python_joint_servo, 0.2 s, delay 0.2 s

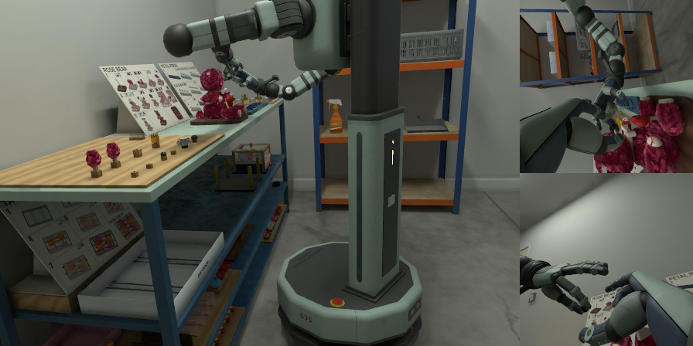R joints 54 35 88 83 -39 -34 -54, 507 15 962, -15 99 -3, 72 13 68, 45, tips 13 0 104, 13 79 105, 5 36 62, -9 34 55. L joints 74 55 106 126 34 19 -137, 499 64 972, 70 -12 -71, -1 98 -18, 51, tips 17 -27 105, 18 -56 106, 4 -127 87, -15 -120 83. Torso joints 708. Base. Camera -676 1108 1026, 67 -68 -28, -72 -69 -7
right.servo_j([0.946, 0.610, 1.535, 1.442, -0.680, -0.597, -0.940])
right.gripper.move(0.045)
right.move_thumb(0.013, 0.000, 0.104)
right.move_index(0.013, 0.079, 0.105)
right.move_middle(0.005, 0.036, 0.062)
right.move_ring(-0.009, 0.034, 0.055)
left.servo_j([1.297, 0.964, 1.847, 2.194, 0.596, 0.337, -2.387])
left.gripper.move(0.051)
left.move_thumb(0.017, -0.027, 0.105)
left.move_index(0.018, -0.056, 0.106)
left.move_middle(0.004, -0.127, 0.087)
left.move_ring(-0.015, -0.120, 0.083)
torso.move(0.708)
base.move(0.000, 0.000, 0.000)

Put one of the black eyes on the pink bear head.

right.servo_j([0.950, 0.602, 1.525, 1.458, -0.679, -0.576, -0.955])
right.move_thumb(0.012, -0.001, 0.104)
right.move_index(0.012, 0.078, 0.105)
right.move_middle(0.005, 0.036, 0.061)
left.gripper.move(0.048)
left.move_thumb(0.017, -0.030, 0.104)
left.move_index(0.018, -0.053, 0.105)
left.move_ring(-0.015, -0.119, 0.084)
